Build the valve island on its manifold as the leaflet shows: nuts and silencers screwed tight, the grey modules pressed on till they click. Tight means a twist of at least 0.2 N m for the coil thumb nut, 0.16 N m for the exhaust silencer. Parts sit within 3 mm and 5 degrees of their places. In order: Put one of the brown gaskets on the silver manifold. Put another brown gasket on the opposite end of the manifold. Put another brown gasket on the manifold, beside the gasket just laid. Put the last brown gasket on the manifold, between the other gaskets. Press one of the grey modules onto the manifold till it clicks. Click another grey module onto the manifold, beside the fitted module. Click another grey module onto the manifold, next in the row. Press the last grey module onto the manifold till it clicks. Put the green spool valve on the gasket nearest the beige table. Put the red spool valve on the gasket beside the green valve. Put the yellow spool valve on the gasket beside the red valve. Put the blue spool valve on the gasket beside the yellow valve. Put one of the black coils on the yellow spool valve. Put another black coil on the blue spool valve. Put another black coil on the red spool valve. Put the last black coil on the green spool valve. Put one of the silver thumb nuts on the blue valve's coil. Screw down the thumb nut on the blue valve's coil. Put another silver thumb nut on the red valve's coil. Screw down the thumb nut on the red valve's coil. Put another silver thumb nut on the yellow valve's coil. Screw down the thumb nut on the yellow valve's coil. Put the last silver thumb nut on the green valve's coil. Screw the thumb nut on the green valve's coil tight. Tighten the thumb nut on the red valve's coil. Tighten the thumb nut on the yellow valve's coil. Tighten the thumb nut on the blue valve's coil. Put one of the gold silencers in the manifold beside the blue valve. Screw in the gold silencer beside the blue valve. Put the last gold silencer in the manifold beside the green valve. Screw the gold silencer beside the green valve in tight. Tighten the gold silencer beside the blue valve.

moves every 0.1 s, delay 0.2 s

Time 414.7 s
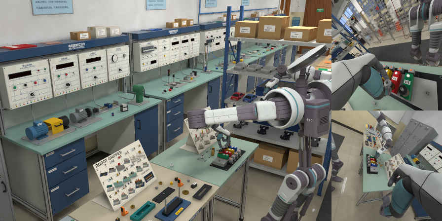C520 R713696881500600500407500463022t524529633i525588635m509554592e824644826 L605763791500600500402500482008t518463653i527424655m509445587e542671692

Lt500481497i502518495
Lt502481497i500518495
Lt496496500i503504500
Lt495499500i503501500
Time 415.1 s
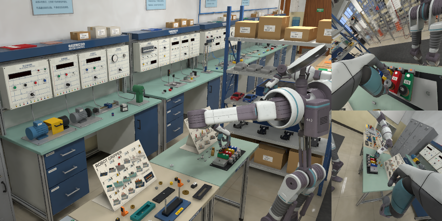C520 R713695881500600500407500463022t524529633i525588635m509554592e824644826 L605762791500600500402500482001t509458653i536428655m509445587e542671692

Lt495501500i504499499
Lt498503500i501497499
Lt505508500i495493500
Lt513510500i488491500
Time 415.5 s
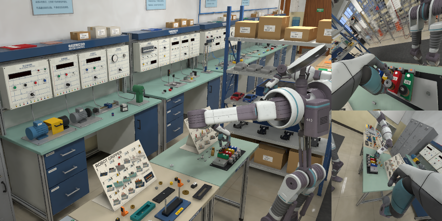C520 R713696881500600500407500463022t524529633i525588635m509554592e824644826 L605763791500600500402500482000t503457653i541429655m509445587e542671692

Lt517509500i484492500
Lt514504500i488497500
Lt508495499i495505499
Lt503486497i500514497
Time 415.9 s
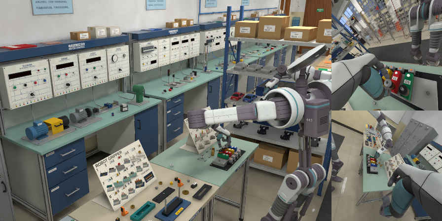C520 R713696881500600500407500463022t524529633i525588635m509554592e824644826 L605763791500600500402500482014t518467653i527419655m509445587e542671692

Lt502483496i502517496
Lt497485496
Li503515496
Lt496484496i504516495
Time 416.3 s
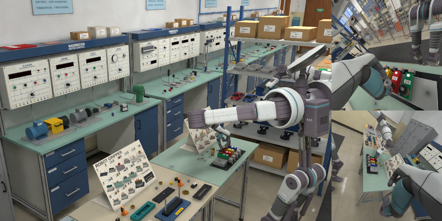C520 R713696881500600500407500463022t524529633i525588635m509554592e824644826 L605763791500600500402500482009t523464653i524423655m509445587e542671692

Lt497483496i505516495
Lt497482497i505516495
Lt498481497i505517495
Lt499481497i503518495
